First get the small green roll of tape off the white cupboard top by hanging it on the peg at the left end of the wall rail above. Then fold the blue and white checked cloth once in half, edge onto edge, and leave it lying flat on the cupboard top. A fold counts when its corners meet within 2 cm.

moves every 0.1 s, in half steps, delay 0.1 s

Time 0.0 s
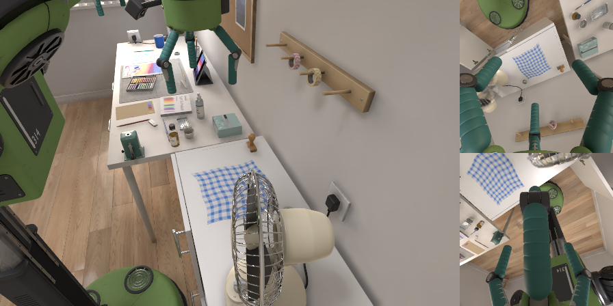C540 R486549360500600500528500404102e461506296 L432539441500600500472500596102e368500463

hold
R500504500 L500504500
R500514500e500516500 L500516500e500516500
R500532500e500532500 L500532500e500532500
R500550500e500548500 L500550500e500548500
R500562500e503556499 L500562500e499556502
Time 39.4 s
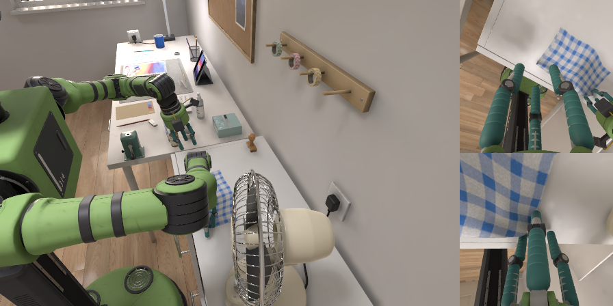C540 R478679375504597475592487464032e478591327 L458646442520598507596482479043e394611480

R496508499497500501496
hold
hold
hold
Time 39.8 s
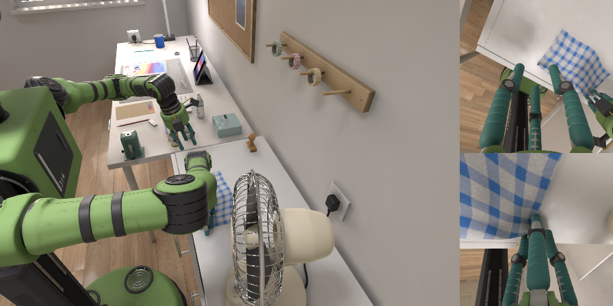C540 R478679375504597475592486463027e478591328 L458646442520598507596482479043e394611480

hold
hold
R504506499
R512506502
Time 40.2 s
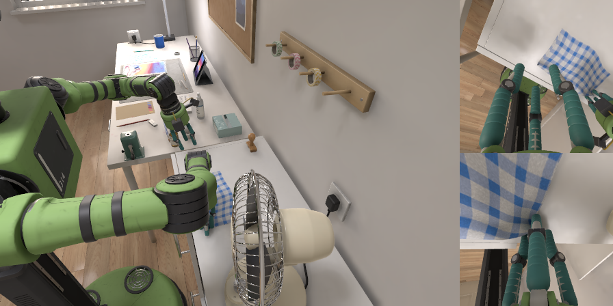C540 R478679375504597474592486464027e478591328 L458646442520598507596482479043e394611480

R522506505
R527504507
R531504508
R531504508
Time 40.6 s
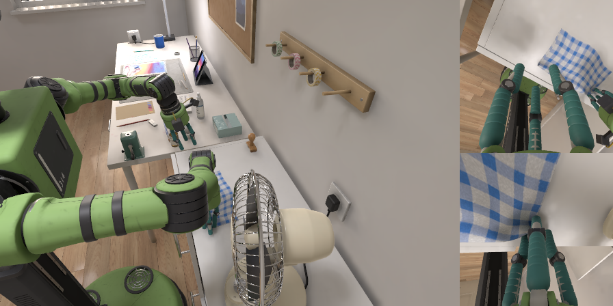C540 R482679376504597474592487464027e477592329 L458646442520598507596482479043e394611480

R529504507
R523504505
R515504505
hold
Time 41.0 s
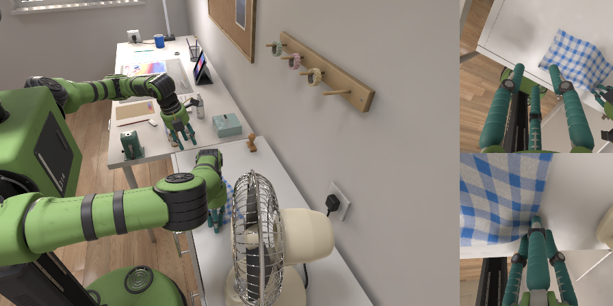C540 R486679377504596474592487464027e477592330 L458646442520598507596482479043e395610480

R504504501
hold
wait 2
R499506502500500500490
R498506506500500500490
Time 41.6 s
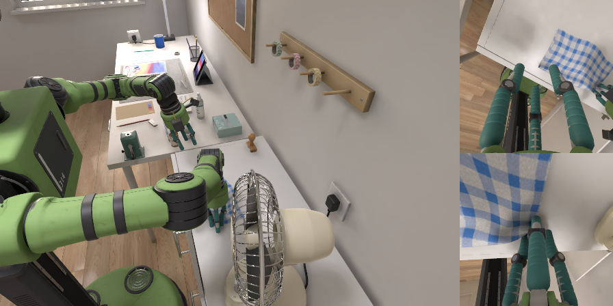C540 R486679377504597474592487464025e477592330 L458646442520598507596482479043e394610480

R498508508500500500490
R498504508501498503491
R498496506501494503491
R499484504499488502500
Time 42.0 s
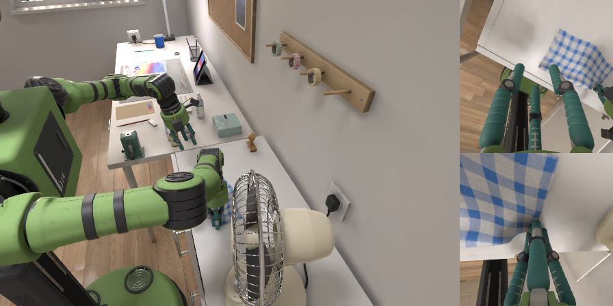C540 R486679378504597474593487465008e477593331 L458646442520598507596482479043e394611480

R499470504500480500495
R496456505500474500500
R496452505500472500500
R497456503500476500500
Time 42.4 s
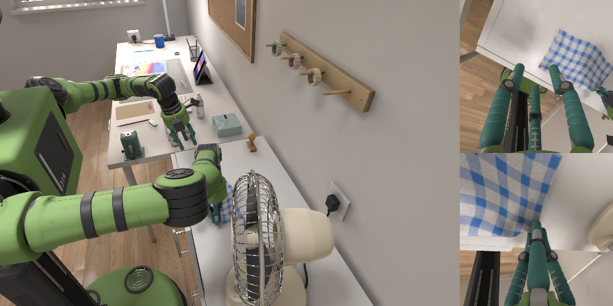C540 R486673379507597475596487477004e477588330 L459646442520598507596482479043e395611480

R499472502500484500500
hold
hold
hold
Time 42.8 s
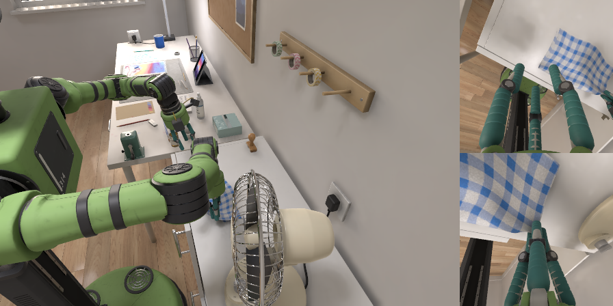C540 R486669379509597476598487484004e478586329 L459646442520598507596482479043e394610480

R492496499500502500500
R482492498500504500500
R473490498500508500500
R471490499500508500500
R471490499500508500500
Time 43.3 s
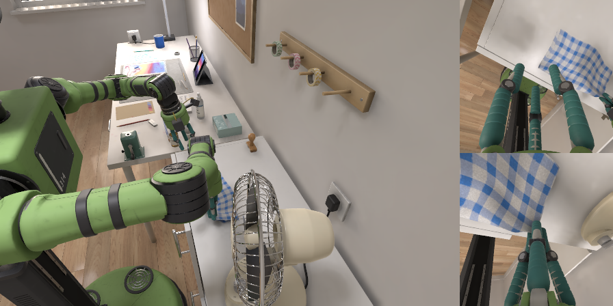C540 R482668379508597476597487481004e478585329 L459646442520598507596482479043e394610480

R473492500500508500500
R482494498
hold
hold
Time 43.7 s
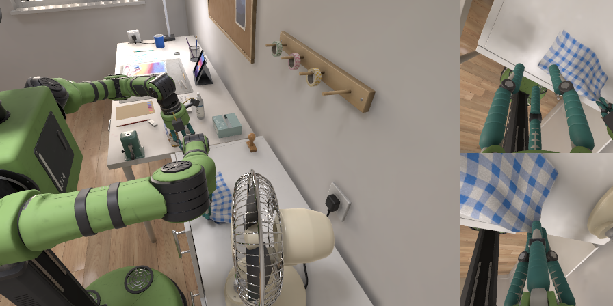C540 R479667379507597475596487477004e478584329 L459646442520598507596482479043e394611480

hold
R502496501507496498500
R506492502514492494500
R510486503525486489500
R514482502531484487500e510474442
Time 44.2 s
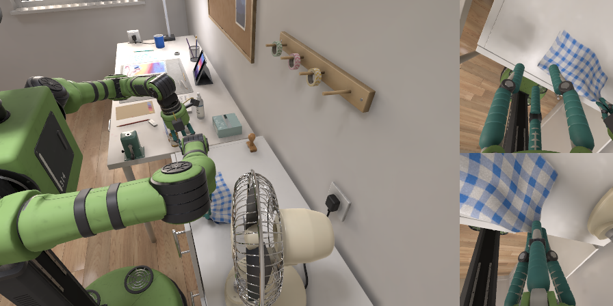C540 R479666379509598480597486479004e479583325 L459646442520598507596482479043e394611480

R516478503536480484500
R516478503539478483500
R518480504539476483500
R518484504537476482500
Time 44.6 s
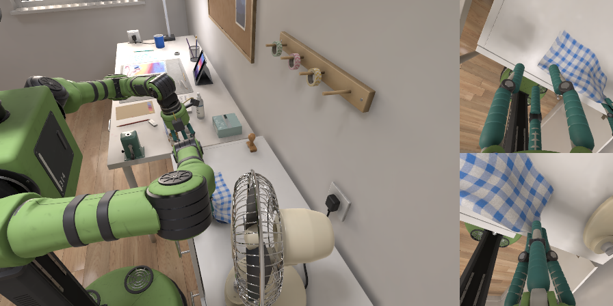C540 R482663380520598502597481487004e480579313 L459646442520598507596482479043e394610480

R520486504536476480500
R519486506533478481500
R515488505526480483500
R511492504521484488500
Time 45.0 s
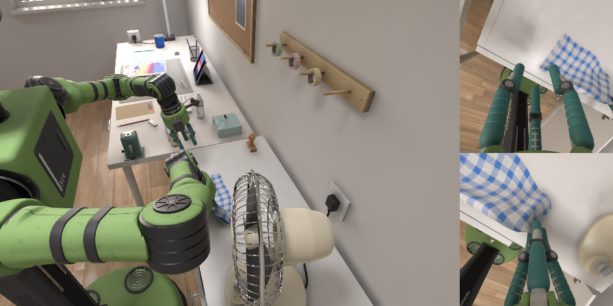C540 R485660380528593525596472495004e480580302 L459646442520598507596482479043e394610480

R506496502
hold
hold
R500500500501500498500
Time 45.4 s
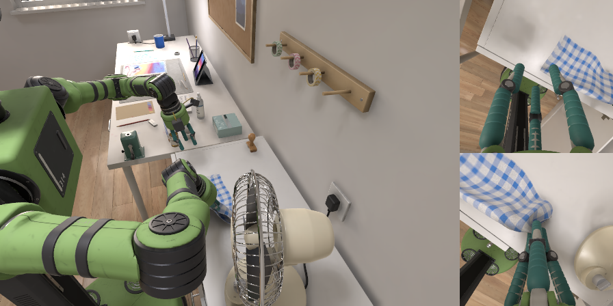C540 R486659381530589533595468499004e479581298 L459646442520598507596482479043e394610480

hold
hold
hold
R494508494
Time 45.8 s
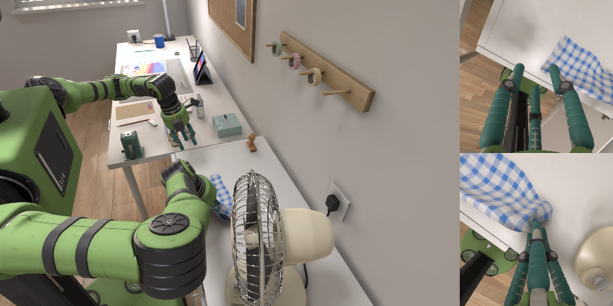C540 R486659381531589533595467498004e479581298 L459646442520598507596482479043e394610480

R485514489
R478522485
R478524485499500502500
R478524485497500503500
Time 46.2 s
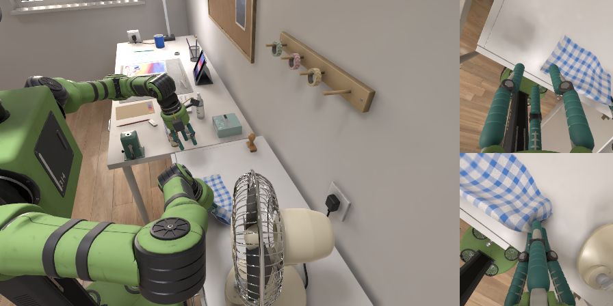C540 R483662379531589533595468499004e479583297 L459646442520598507596482479043e394610480

R478526485495502503500
R477526486493502502500
R476524488493502502500
R483516493
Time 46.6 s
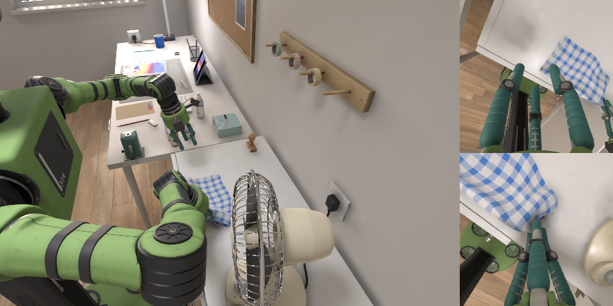C540 R479666376530590530595469499004e479585298 L459646442520598507596482479043e394610480

R491508495
R499502497499500502500
hold
hold
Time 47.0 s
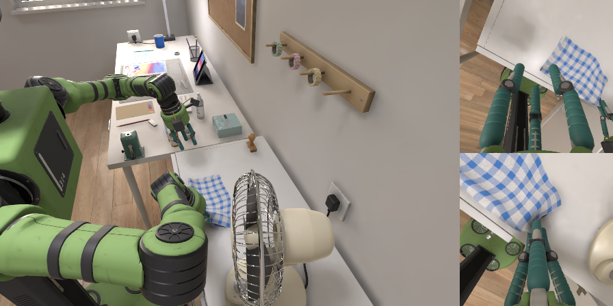C540 R478668376529591529595470499004e479586298 L459646442520598507596482479043e394610480

hold
R494508498494502500500
R489516494487504500500
R483524493481506500500
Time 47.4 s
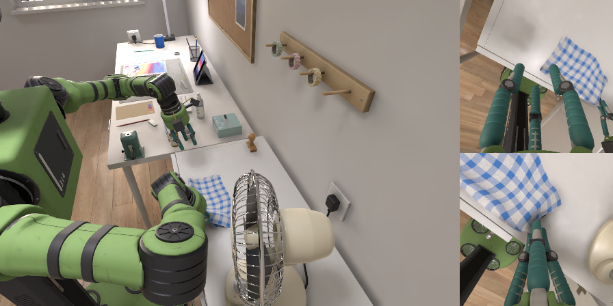C540 R478669375529592526595470499004e480586300 L459646442520598507596482479043e394610480

R482526492477506499500
R484528491475506498500
R486528491475506498500
R488526492479506500500
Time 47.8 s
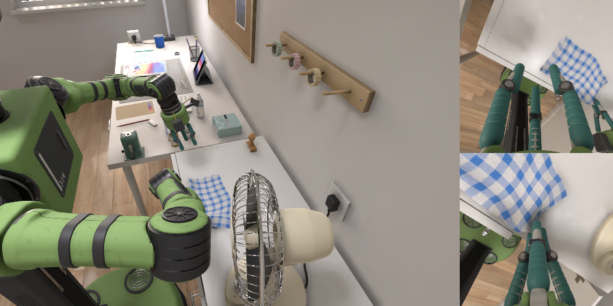C540 R475672374530594515595470499004e480587306 L459646442520598507596482479043e394610480

R489520494483504501500
R492512498489502501500
hold
R500502500
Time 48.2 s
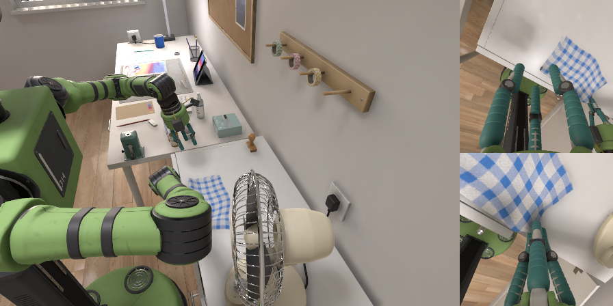C540 R474676373530595505595470500004e480589313 L459646442520598507596482479043e394610480

hold
hold
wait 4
R500500500500500500522
hold
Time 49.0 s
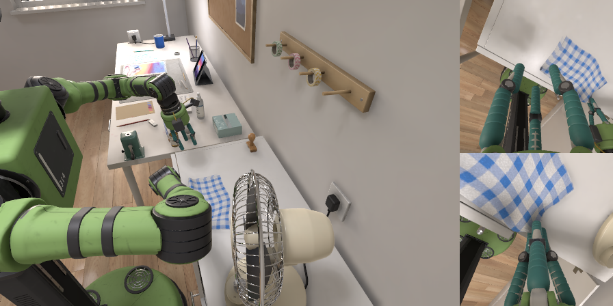C540 R474676373530595505595470500004e480589313 L459646442520598507596482479043e394610480

hold
hold
hold
hold
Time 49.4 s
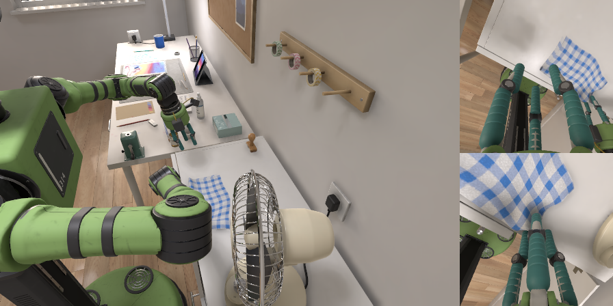C540 R474676373530595505595470500026e480589313 L459646442520598507596482479043e394610480

R501492498
R502474494
R506458489503500499500
R514448483507496498500
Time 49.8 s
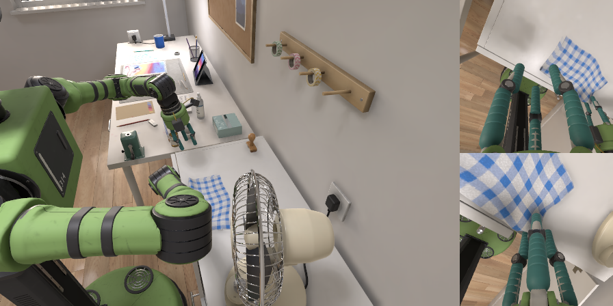C540 R474674373530595505595470500026e480586312 L459646442520598507596482479043e394610480

R523448480516492497500
R533454477525486493500
R537460476532482491500
R539466477535480490500
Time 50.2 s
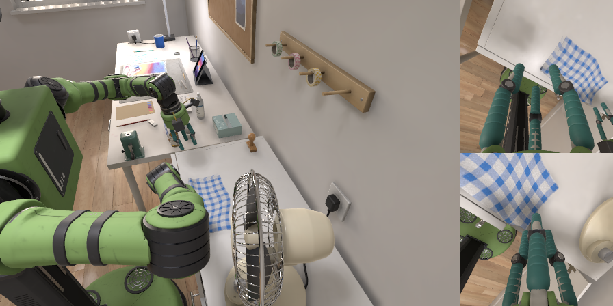C540 R477666370532594513595468501026e480582303 L459646442520598507596482479043e394610480

R536470480532482491500
R530474484525486493500
R520482490518490495500
hold
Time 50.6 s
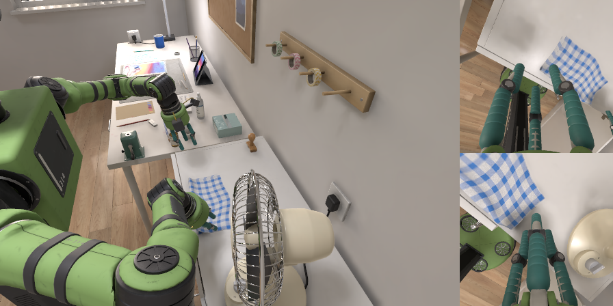C540 R484660366534587535592462505026e475581283 L459646442520598507596482479043e394610480

hold
hold
R500500500
hold
R500500500500500500481
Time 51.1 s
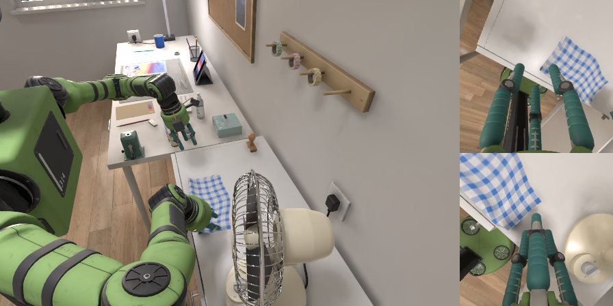C540 R484659366534586538592461505026e474581281 L459646442520598507596482479043e394610480

R494504505495502503500
R485510508489508507500
R474518515481514513500
R465522518476518517500
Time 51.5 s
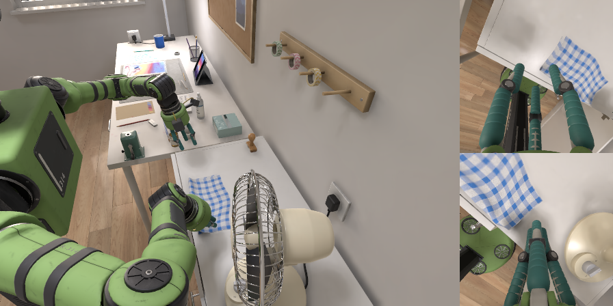C540 R483660366533588535593463504004e476581286 L459646442520598507596482479043e394610480

R460526521472520521500
R455526522472520523500
R459530518475518519500
R464534514479514514500
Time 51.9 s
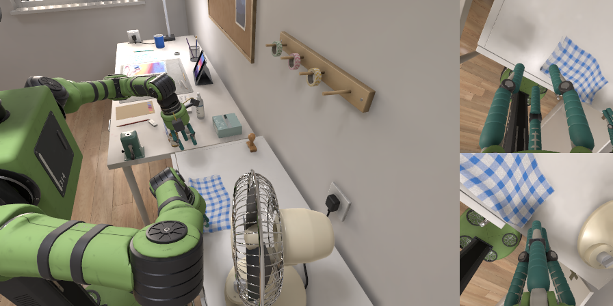C540 R476665370525595517597475498004e480581301 L459646442520598507596482479043e394610480

R474540509487508508500
R482540503
R488536498
R490530497
